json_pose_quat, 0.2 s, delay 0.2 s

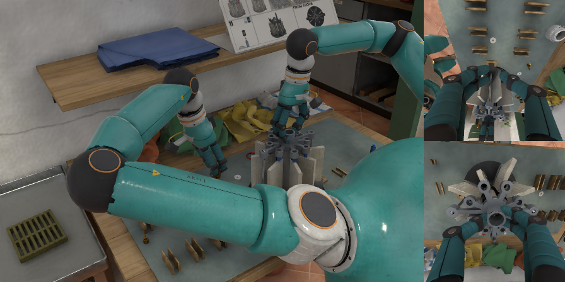R 409 -20 215, 2 9 -100, -8 99 9, 15, tips 0 -15 144, 12 18 146, -12 16 146. L 418 208 203, 0 -26 -97, 100 -1 0, 17, tips 0 18 145, 12 -17 146, -12 -17 146. Base. Camera -257 574 753, 74 -41 -53, -51 -86 -6
{"right": {"position": [0.409, -0.020, 0.215], "rotation": [0.011, -0.038, 0.998, 0.045], "gripper": 0.015, "thumb": [0.000, -0.015, 0.144], "index": [0.012, 0.018, 0.146], "middle": [-0.012, 0.016, 0.146]}, "left": {"position": [0.418, 0.208, 0.203], "rotation": [0.093, 0.703, 0.699, -0.090], "gripper": 0.017, "thumb": [0.000, 0.018, 0.145], "index": [0.012, -0.017, 0.146], "middle": [-0.012, -0.017, 0.146]}, "base": [0.000, 0.000, 0.000]}

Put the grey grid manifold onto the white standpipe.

{"right": {"position": [0.409, -0.020, 0.209], "rotation": [0.008, -0.038, 0.998, 0.041], "gripper": 0.000, "thumb": [0.000, 0.006, 0.134], "index": [0.012, -0.004, 0.136], "middle": [-0.012, -0.005, 0.135]}, "left": {"position": [0.417, 0.208, 0.203], "gripper": 0.018, "index": [0.012, -0.016, 0.146]}}
